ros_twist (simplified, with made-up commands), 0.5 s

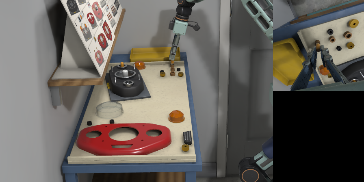R 510 -396 73, 26 0 -97, 0 100 0, 13. Base. Camera 524 1719 809, 7 -91 -40, -100 -6 -5

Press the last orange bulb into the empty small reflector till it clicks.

twist: {linear: {x: 0.000, y: 0.000, z: 0.031}, angular: {x: 0.00, y: 0.00, z: 0.00}}
gripper: {position: 0.007}
cmd_vel: {linear: {x: 0.000, y: 0.000}, angular: {z: 0.000}}
